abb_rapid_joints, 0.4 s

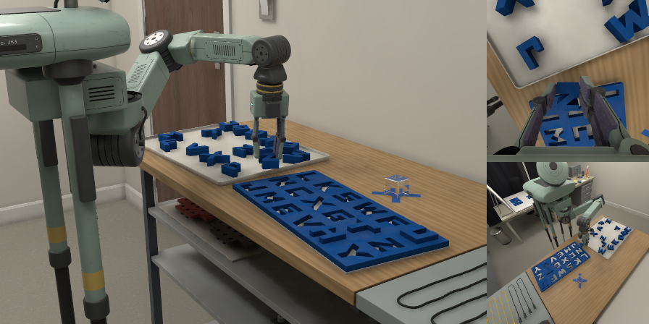R joints -52 114 72 122 62 97 -145, 581 -78 79, 1 11 -99, 94 -33 -2, 40. Torso joints 540. Base. Camera -225 -1324 517, 49 82 -30, 86 -51 -2
MoveAbsJ [-51.9,114.1,71.7,121.9,62.4,97.1,-144.6], vmax, fine, tool0;
g_MoveTo 39.8;
Set_torso [540.3];
Set_base [0.0,0.0,0.0];

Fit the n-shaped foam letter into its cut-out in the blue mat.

MoveAbsJ [-42.0,114.3,76.0,120.2,64.2,95.8,-164.8], vmax, fine, tool0;
g_MoveTo 38.4;
